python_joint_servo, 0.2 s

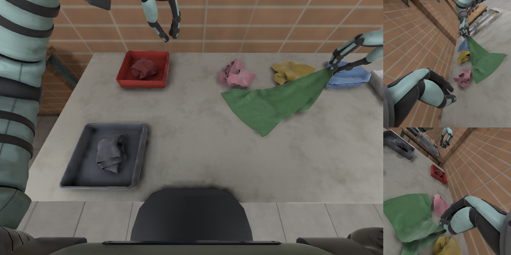R joints 32 85 8 93 143 -96 -7, 499 -401 207, 7 10 -99, 60 79 12, 0, tips 13 36 102, 17 48 104, 3 48 104. L joints 86 48 -26 109 111 -102 48, 519 50 280, 12 -14 -98, -55 81 -18, 6, tips 13 -30 104, 18 -49 106, 3 -49 105. Torso joints 155. Base. Head 0 49. Camera 194 -1 446, 46 0 -89, 0 -100 0
right.servo_j([0.565, 1.490, 0.147, 1.631, 2.500, -1.677, -0.117])
right.gripper.move(0.000)
right.move_thumb(0.013, 0.036, 0.102)
right.move_index(0.017, 0.048, 0.104)
right.move_middle(0.003, 0.048, 0.104)
left.servo_j([1.493, 0.831, -0.456, 1.895, 1.935, -1.783, 0.835])
left.gripper.move(0.006)
left.move_thumb(0.013, -0.030, 0.104)
left.move_index(0.018, -0.049, 0.106)
left.move_middle(0.003, -0.049, 0.105)
torso.move(0.155)
base.move(0.000, 0.000, 0.000)
head.move(0.000, 0.849)

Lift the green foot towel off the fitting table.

right.servo_j([0.480, 1.453, 0.171, 1.604, 2.407, -1.648, -0.161])
right.move_thumb(0.014, 0.046, 0.098)
right.move_index(0.017, 0.040, 0.101)
right.move_middle(0.004, 0.046, 0.103)
left.servo_j([1.443, 0.810, -0.430, 1.852, 1.949, -1.799, 0.732])
left.gripper.move(0.011)
left.move_thumb(0.013, -0.027, 0.104)
left.move_index(0.018, -0.050, 0.106)
left.move_middle(0.003, -0.051, 0.105)
